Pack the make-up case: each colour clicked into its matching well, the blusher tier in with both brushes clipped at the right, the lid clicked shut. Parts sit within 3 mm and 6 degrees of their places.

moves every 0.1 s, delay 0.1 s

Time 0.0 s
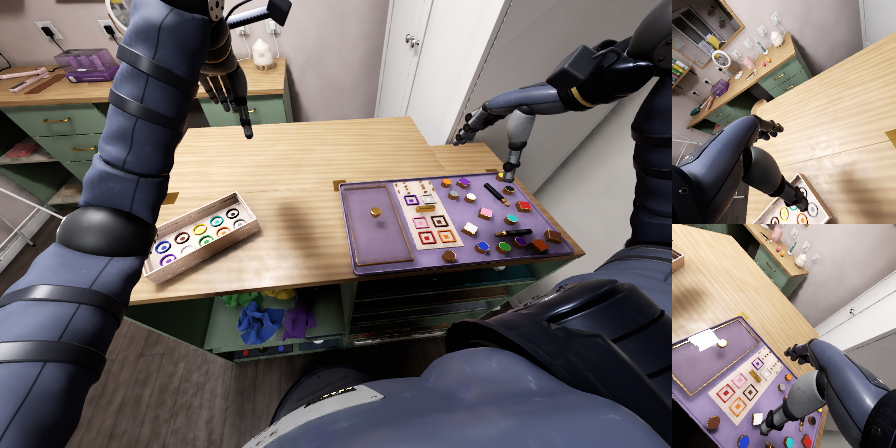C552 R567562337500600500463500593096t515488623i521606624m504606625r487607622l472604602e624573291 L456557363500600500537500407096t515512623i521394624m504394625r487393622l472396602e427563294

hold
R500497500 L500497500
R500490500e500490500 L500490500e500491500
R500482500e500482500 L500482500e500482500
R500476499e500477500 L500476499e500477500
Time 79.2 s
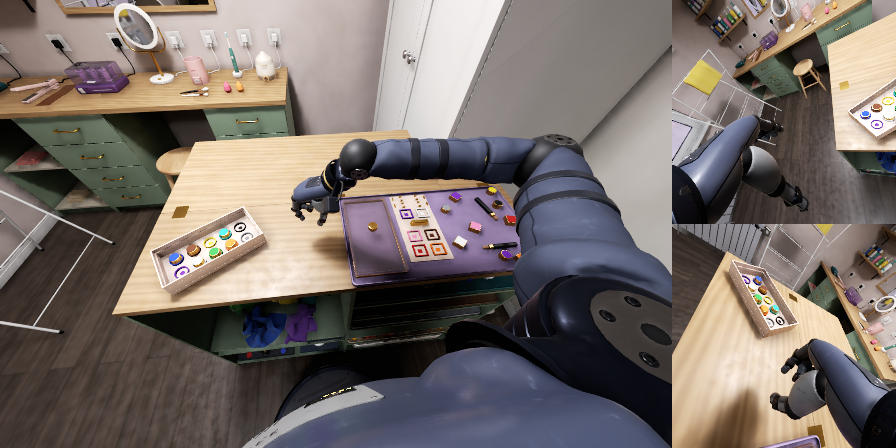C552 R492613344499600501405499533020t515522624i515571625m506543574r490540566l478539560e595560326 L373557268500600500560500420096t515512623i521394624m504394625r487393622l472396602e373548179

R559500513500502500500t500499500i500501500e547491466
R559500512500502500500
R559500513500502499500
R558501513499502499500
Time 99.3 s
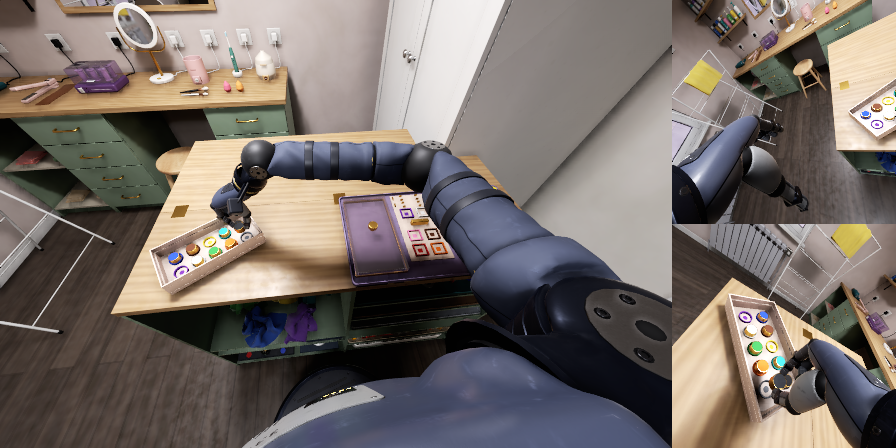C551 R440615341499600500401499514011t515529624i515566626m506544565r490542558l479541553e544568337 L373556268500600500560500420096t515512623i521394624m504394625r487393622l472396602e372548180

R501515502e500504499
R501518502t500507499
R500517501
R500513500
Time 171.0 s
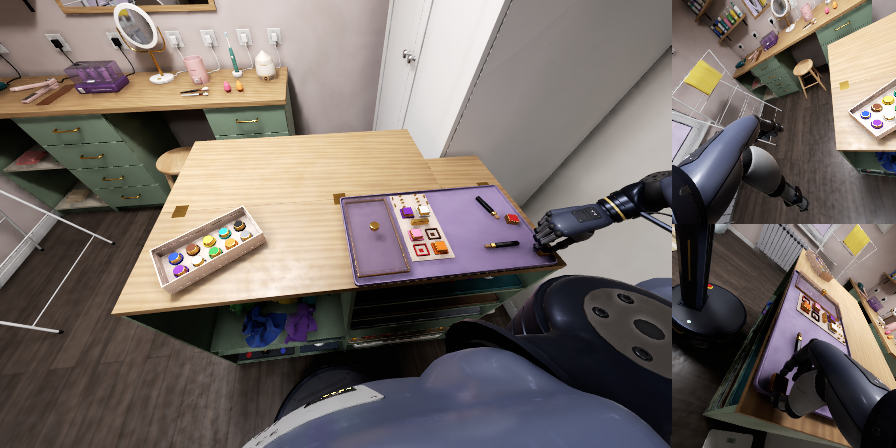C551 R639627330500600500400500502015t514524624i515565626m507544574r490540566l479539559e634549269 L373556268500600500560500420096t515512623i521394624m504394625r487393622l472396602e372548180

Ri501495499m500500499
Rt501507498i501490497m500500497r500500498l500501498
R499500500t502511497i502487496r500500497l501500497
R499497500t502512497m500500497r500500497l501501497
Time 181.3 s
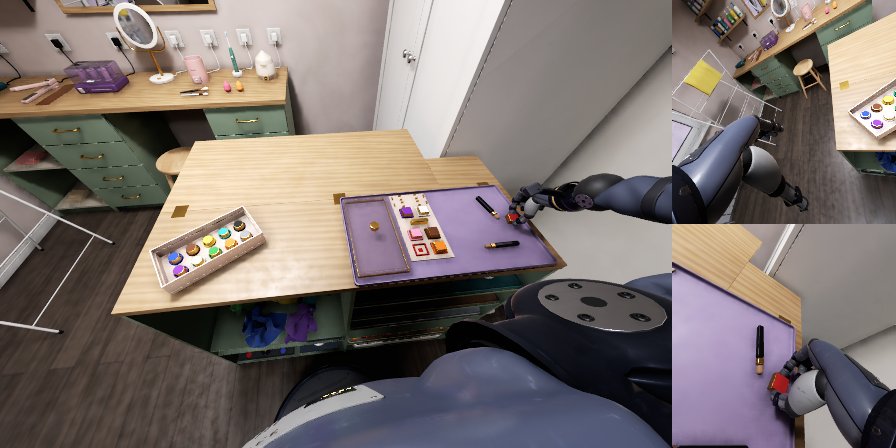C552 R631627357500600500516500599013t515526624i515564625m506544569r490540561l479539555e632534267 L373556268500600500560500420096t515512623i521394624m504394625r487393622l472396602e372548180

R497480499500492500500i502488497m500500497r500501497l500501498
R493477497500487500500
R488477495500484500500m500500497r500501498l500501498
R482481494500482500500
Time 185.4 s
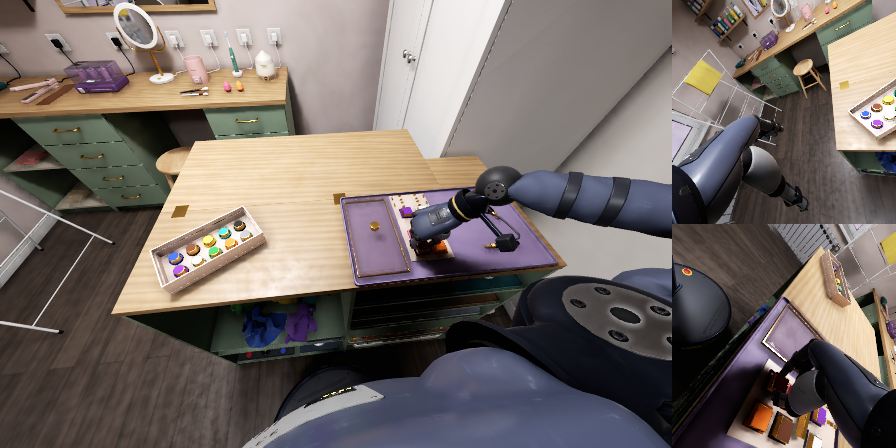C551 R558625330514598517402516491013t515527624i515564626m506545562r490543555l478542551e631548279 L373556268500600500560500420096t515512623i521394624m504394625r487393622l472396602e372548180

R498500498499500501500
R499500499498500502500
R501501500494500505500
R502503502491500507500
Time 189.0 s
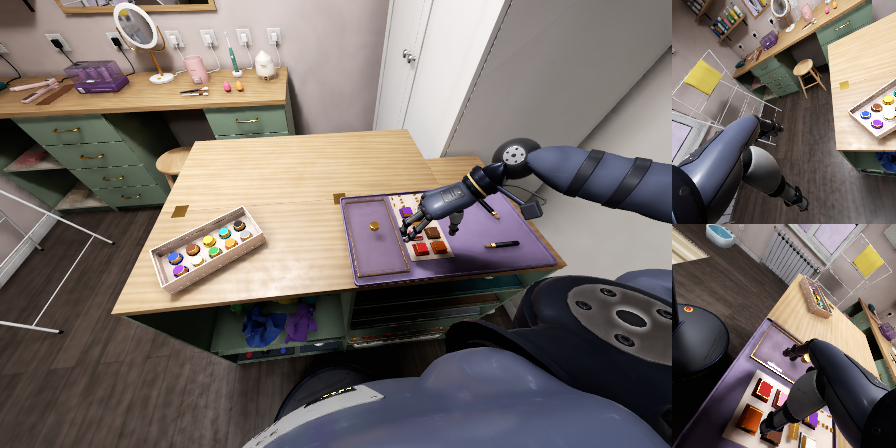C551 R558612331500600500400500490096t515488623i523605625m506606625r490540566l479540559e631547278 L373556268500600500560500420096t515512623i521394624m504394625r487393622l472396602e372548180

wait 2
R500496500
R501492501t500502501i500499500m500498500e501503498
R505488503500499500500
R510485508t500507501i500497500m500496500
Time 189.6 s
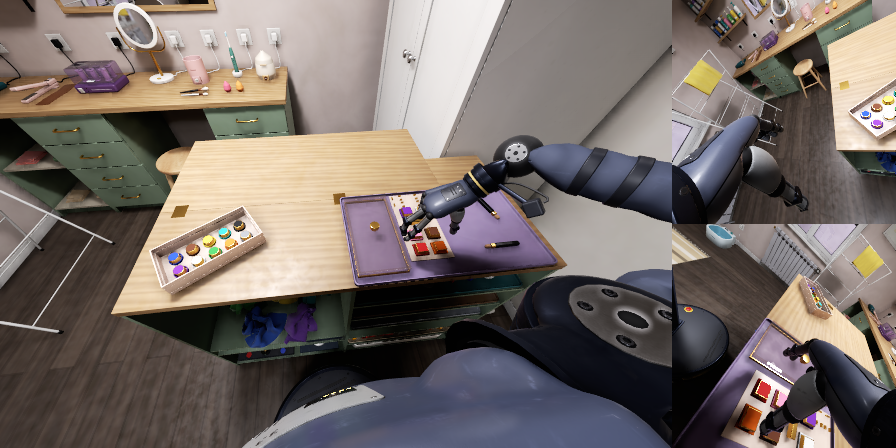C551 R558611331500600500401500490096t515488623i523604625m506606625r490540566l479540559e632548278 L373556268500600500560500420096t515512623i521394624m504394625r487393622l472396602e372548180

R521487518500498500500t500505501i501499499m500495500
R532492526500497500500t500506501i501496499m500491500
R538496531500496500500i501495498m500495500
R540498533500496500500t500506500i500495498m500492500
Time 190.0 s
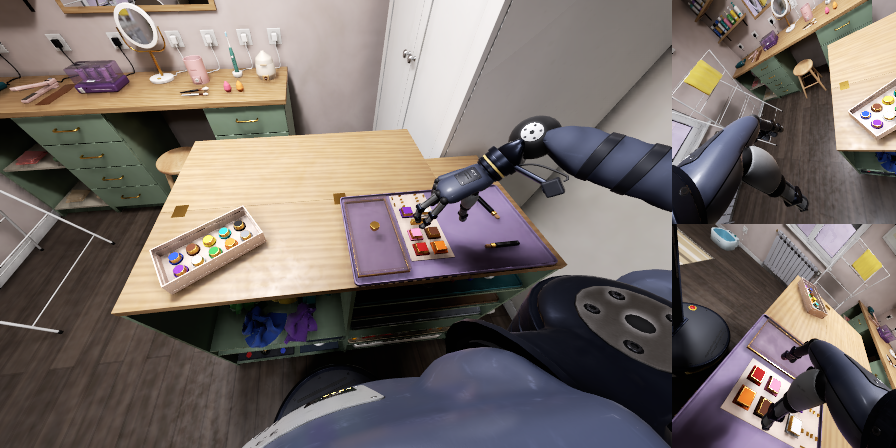C551 R567605338500600500401500487088t515494624i524596627m506599625r490540566l479540559e632548278 L373556268500600500560500420096t515512623i521394624m504394625r487393622l472396602e372548180

R540500532500496500500t500508500i500493499
R540501532500496499500i500492500m500492500
R540501532500496499500t500506499i500494500m500488500
R540501533500496499500t500509499i500492500m500488500
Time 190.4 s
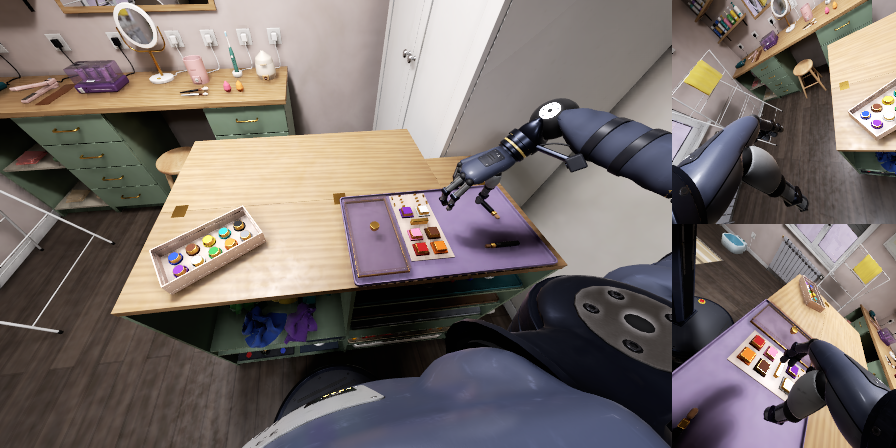C551 R585605352499600500402499481070t515503625i524587625m506590625r490540566l479540559e629550286 L373556268500600500560500420096t515512623i521394624m504394625r487393622l472396602e372548180

R541501533500497499500t500510500i500489500m500488500
R540503533500497499500t500510500i500492500
R536507529500496499500t500510500i500489500m500490500e478507535
R531511526500496499500t500510500i500495500m500495500e473504536
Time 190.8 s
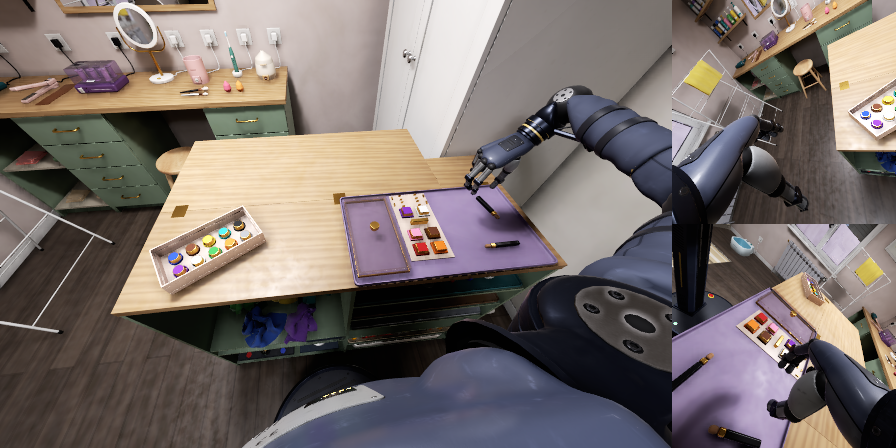C551 R604606368498600500403498475044t515516625i524575625m506575625r490540566l479540559e620555303 L373556268500600500560500420096t515512623i521394624m504394625r487393622l472396602e372548180

R526515522t500510500i500495500m500495500e470508536
R519521516500498498500t500501500i500499500m500499500e469510534
R513525510500497498500t500505498i500495499m500495499r500500499l500500499
R507520506t500502499i500499500m500499500r500501500l500499500
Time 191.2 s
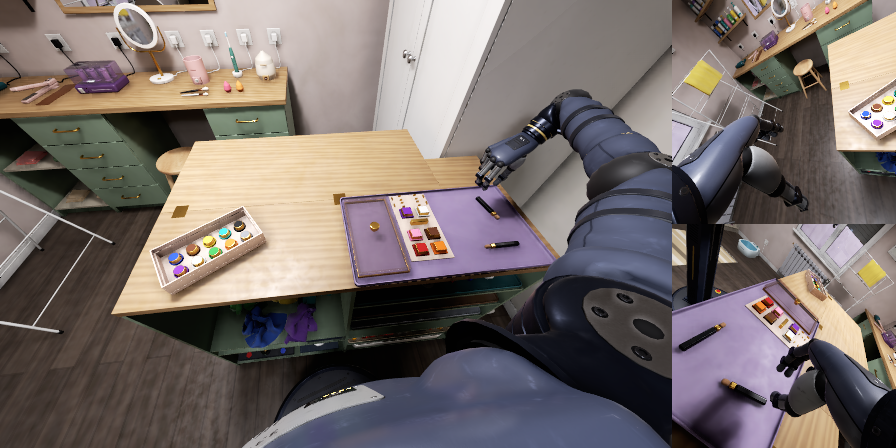C552 R615614376499600500404499471030t515524625i524569625m506569625r490540566l479540559e606559318 L373557268500600500560500420096t515512623i521394624m504394625r487393622l472396602e372548180

R503514502t501508498i499497499m500497499r500501499l500500499
R501507501t500501501i500500501m500500501r500500501l500500501
Rt500501500i500499500m500498500r500499500
Rt500506499i500496499m500495499r500500498l500500498
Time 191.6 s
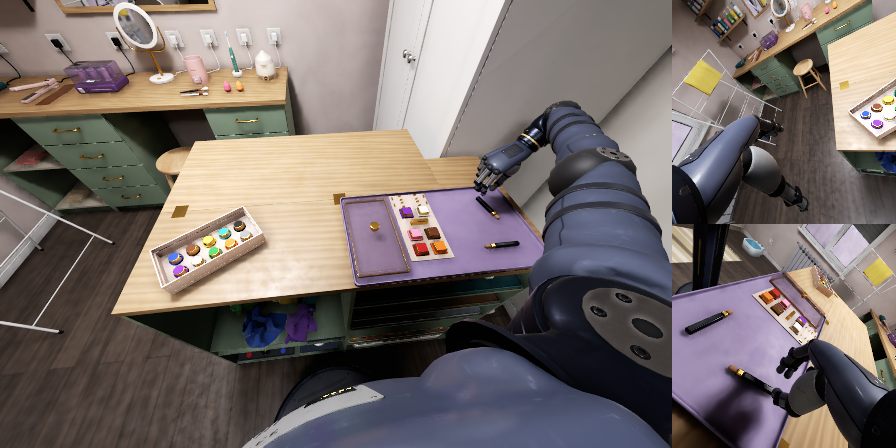C551 R616619377500600500405500470023t516529624i523566625m506566625r490540566l479539559e602561321 L373557268500600500560500420096t515512623i521394624m504394625r487393622l472396602e372548180

Rt500499501i501500500m500501500r500500501l501500500
R501501499i500501501r500500501l500500501
R503502493i500502501m500503501
R506504487
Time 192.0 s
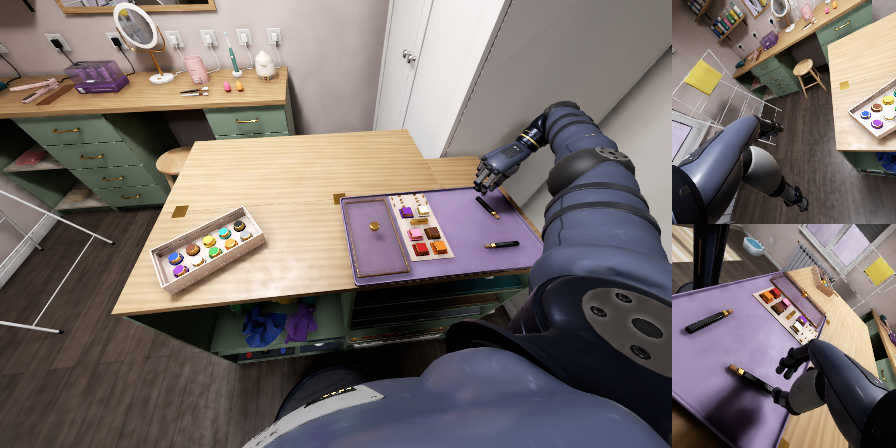C552 R616619376500600500405500470023t515529624i524566626m506566625r490540566l479539559e605561318 L373557268500600500560500420096t515512623i521394624m504394625r487393622l472396602e373548180

R509508482500499501500
R508512483
R504514489500499500500
R501514496
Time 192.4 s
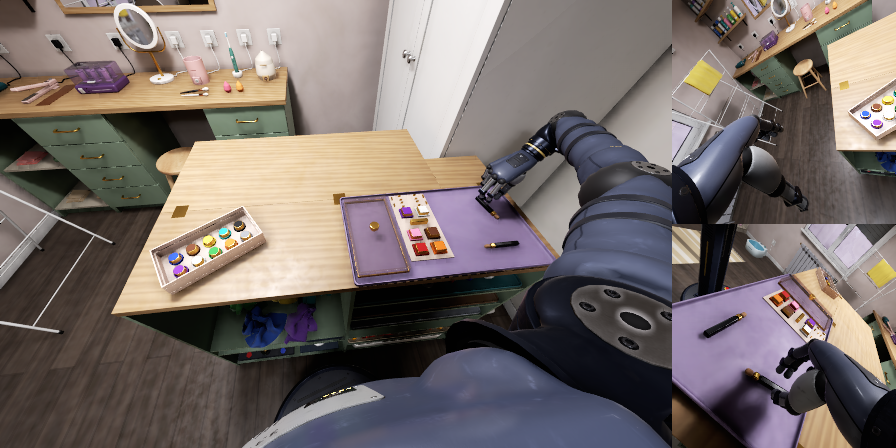C551 R619623370500600500405500469023t515528625i524566626m506567625r490540566l478539560e613562311 L373556268500600500560500420096t515512623i521394624m504394625r487393622l472396602e372548180

R500511500
R500508501t500507500i500494500m500495500
R500506500
R500504500t500506500i500494500m500495500
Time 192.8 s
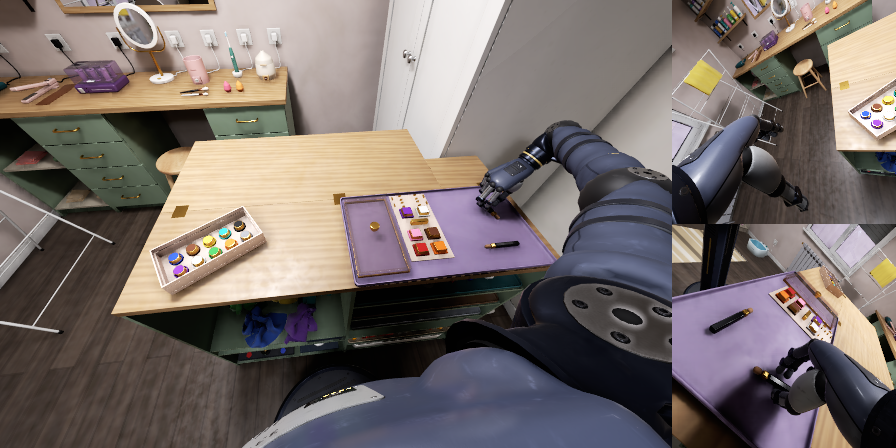C552 R619627369500600500405500468021t515529625i524565626m506565626r490540566l478539560e612564312 L373557268500600500560500420096t515512623i521394624m504394625r487393622l472396602e373548180

R500502500t500506500i500494500m500495500
R500501500t500505500i500494500m500495500
R500501500t500500499i500499499m500494499
Rt500507497i499496498m500498498
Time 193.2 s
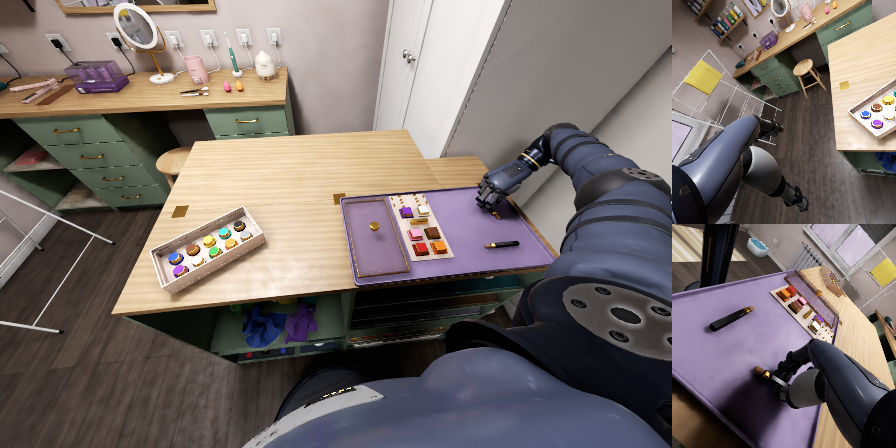C551 R619628369500600500405500469009t515535626i524558626m506559626r490540566l478539560e612564312 L373557268500600500560500420096t515512623i521394624m504394625r487393622l472396602e373548180

Rt501514495i499494497m500497497r500500498l501500498
Rt502520493i498492497m500495497r500500497
Rt502518494m500493497r500500497l501500497
Ri498491497r500500497
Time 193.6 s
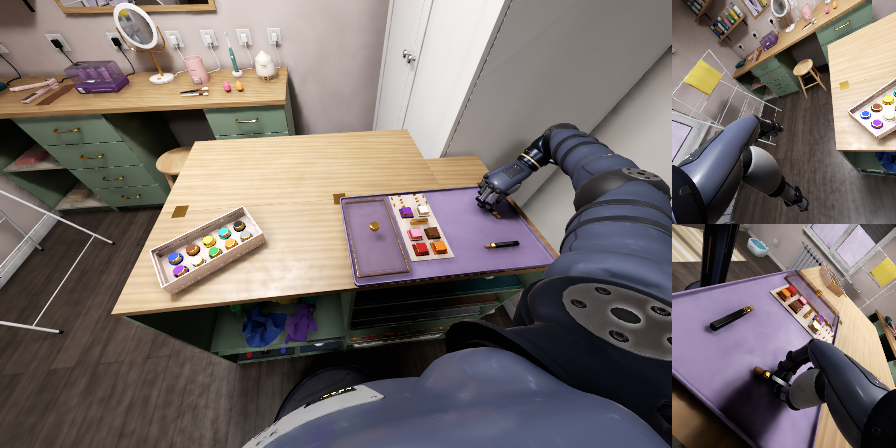C552 R619629369500600500405500469007t515536624i524558625m507559625r490540564l479539558e611565312 L373557268500600500560500420096t515512623i521394624m504394625r487393622l472396602e372548180

Rt502516494r500500497l501500498
R500496500m499493497r500500497l500500498
R500491500500501500500
R499485499500505500500r500500497l500500498
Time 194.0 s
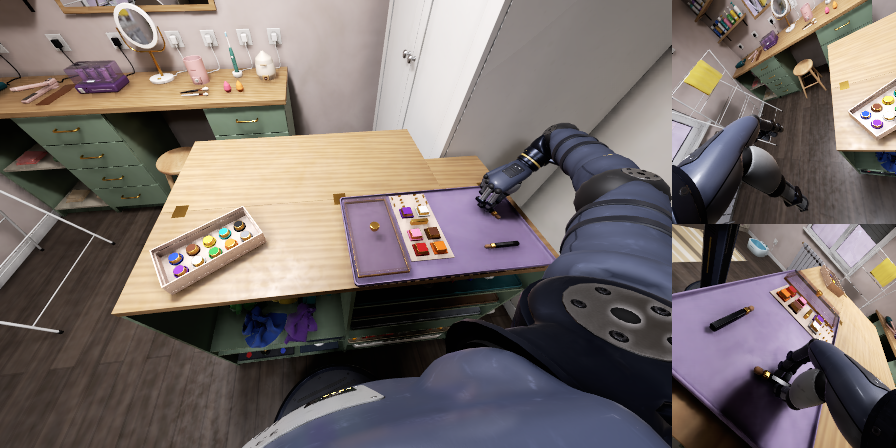C552 R619628369500600500405500468007t515537624i524558625m507559625r490540561l479539555e612564312 L373557268500600500560500420096t515512623i521394624m504394625r487393622l472396602e372548180

R498480499500510500500
R494479500500515500500r500501498l500501498
R489480501501518501500
R485483501500518501500
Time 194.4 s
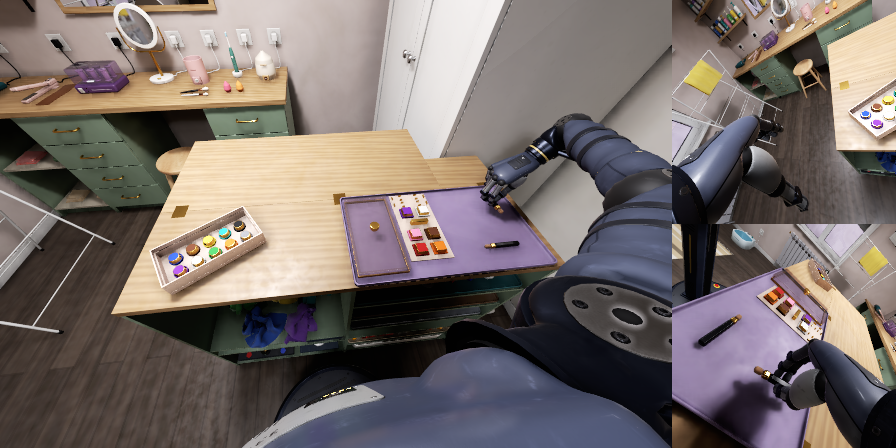C551 R617620370500600500401500486007t515537624i524558625m506559625r490540558l479540553e620559303 L373557268500600500560500420096t515512623i521394624m504394625r487393622l472396602e372548180

R482487501500518500500r499501499l500501499
R480490501500519500500
R479492501500519500500
R478495501501518501500t502516495r500501499l500501499
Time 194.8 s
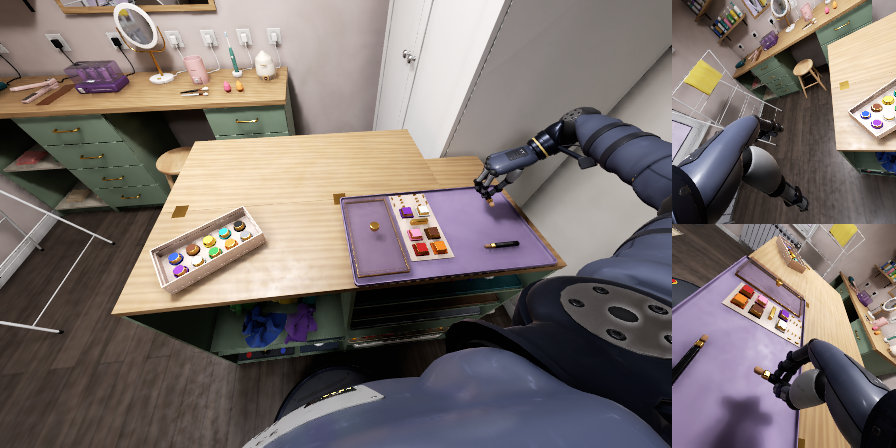C552 R609614370500600499401500514007t515537624i524558625m506559625r490541557l478541552e626554293 L373557268500600500560500420096t515512623i521394624m504394625r487393622l472396602e372548180

R477497501501518501500
R477498501500519500500
R478498502500519500500
R478499502500519501500
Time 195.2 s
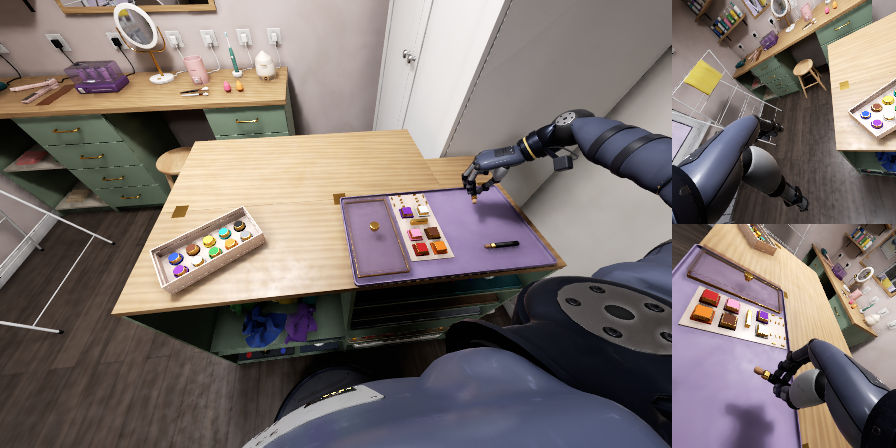C551 R599613371500600500409500541007t515537624i524558625m506559625r490542556l478542551e629550287 L373557268500600500560500420096t515512623i521394624m504394625r487393622l472396602e372548180

R477500501500518501500
R477500501500518500500e504498491
R477499501501519500500e503500494
R477499502501519500500
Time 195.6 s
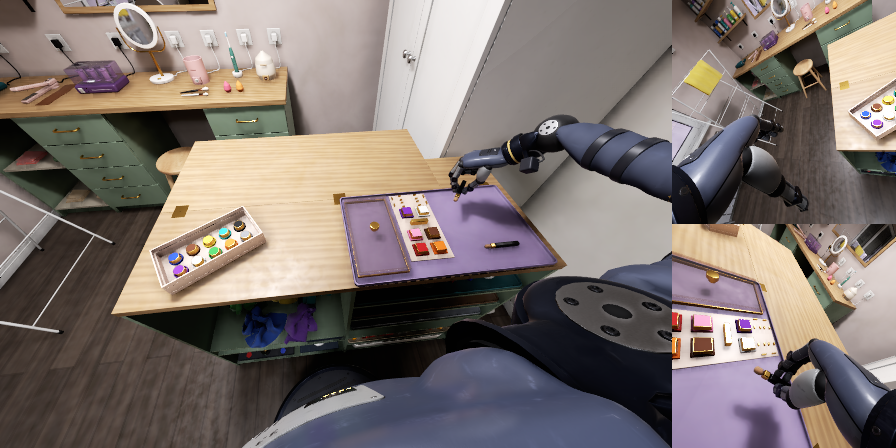C551 R590613371500600499421500561007t515537624i524558625m506559625r490542556l478542551e630549284 L373556268500600500560500420096t515512623i521394624m504394625r487393622l472396602e372548180

R477500502500518500500
R477501501499518500500
R477501501500519500500
R477500501500519500500
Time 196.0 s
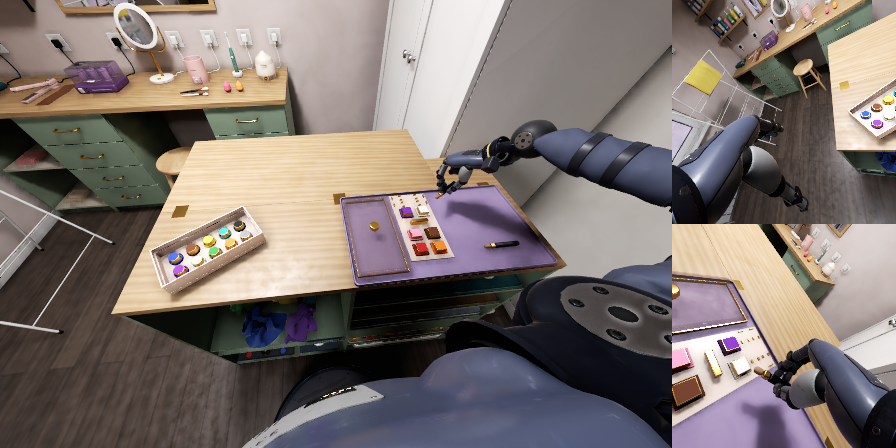C551 R579613372500600500444500583007t515537624i524558625m506559625r490542556l478542551e630549284 L373556268500600500560500420096t515512623i521394624m504394625r487393622l472396602e372548180

R477501501500519500500
R477502502500519500500
R477503502500519500500
R478505502500519500500
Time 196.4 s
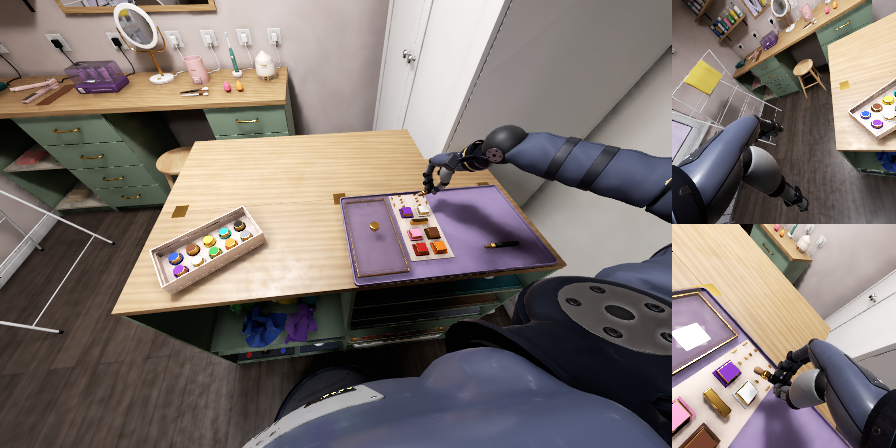C551 R569614373500600500469500595007t515537624i524558625m506559625r490542556l478542551e627552290 L373556268500600500560500420096t515512623i521394624m504394625r487393622l472396602e372548180

R480506502501517500500
R485508501501511500500
R490509500500505500500
hold
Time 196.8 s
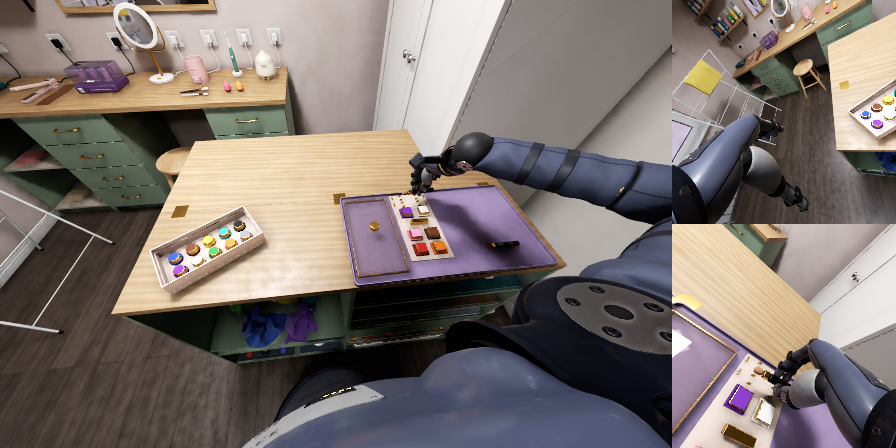C552 R562617373500600501490499599007t515537624i524558625m506559625r490542556l478542551e624556296 L373557268500600500560500420096t515512623i521394624m504394625r487393622l472396602e373548180

R499502500
hold
hold
R499509501492501501500
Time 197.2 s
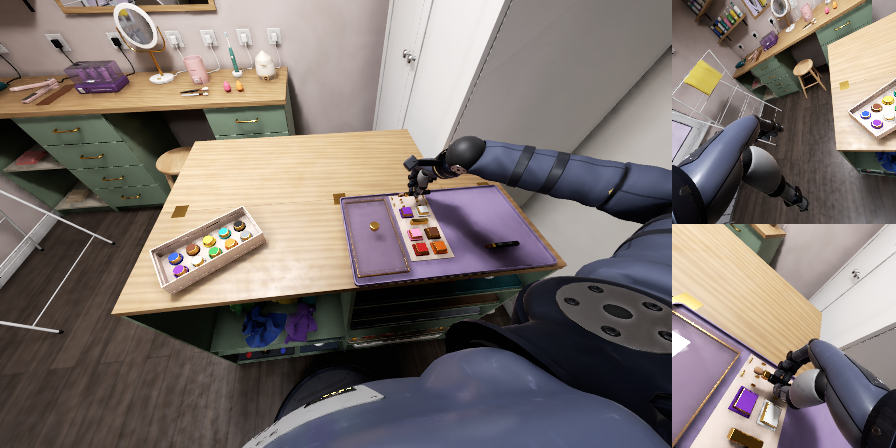C551 R561618373500600500490500599007t515537624i524558625m506559625r490542556l478542551e624556296 L373556268500600500560500420096t515512623i521394624m504394625r487393622l472396602e372548180

R498518503484502502500
R497517504482501503500
R498512504484501503500
R500508502491500502500t503516494r500501500
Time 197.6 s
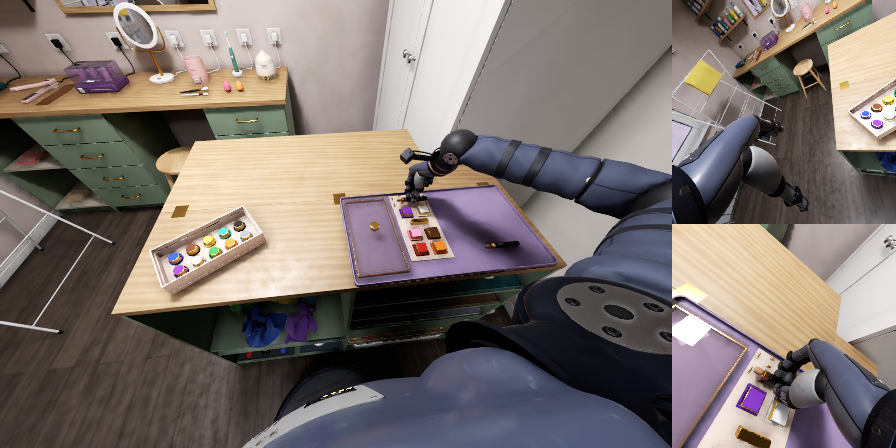C552 R560624374496597476492524597007t515537624i524558625m506559625r490542556l478542551e619560303 L373557268500600500560500420096t515512623i521394624m504394625r487393622l472396602e372548179

R500505500
R502503499500500499500
R503502500500500497500
R502502501501500495500
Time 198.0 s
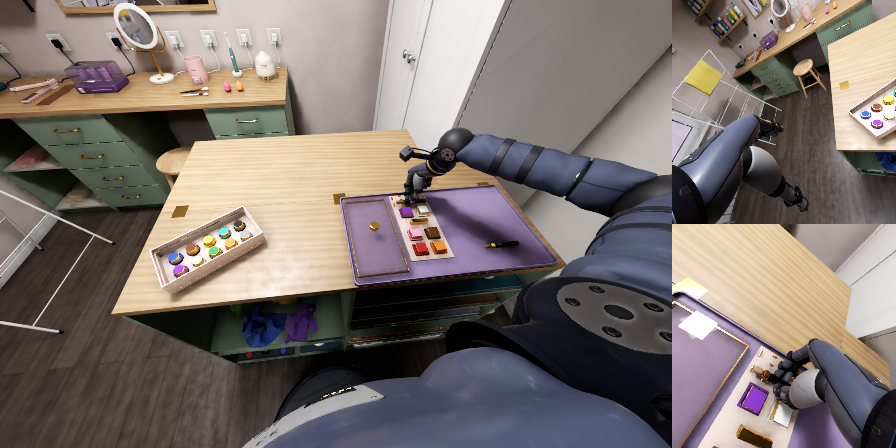C551 R560626374497596474491526596007t516537624i524558626m506559625r490543556l478542551e619561304 L373556268500600500560500420096t515512623i521394624m504394625r487393622l472396602e372548180

R500501501501499495500
R498501501502499497500
R498500501505500499500
R500501499510500500500
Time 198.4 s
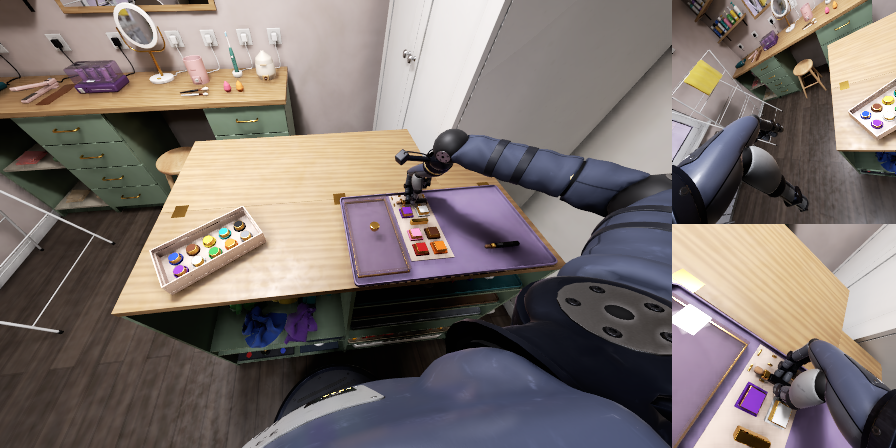C552 R560626374502597478492522597007t516537624i524558626m506559625r490543556l478542551e618561305 L373557268500600500560500420096t515512623i521394624m504394625r487393622l472396602e373548180

R501501497514500501500
R501502495514500502500
R500503495513500502500
R499503497508500501500
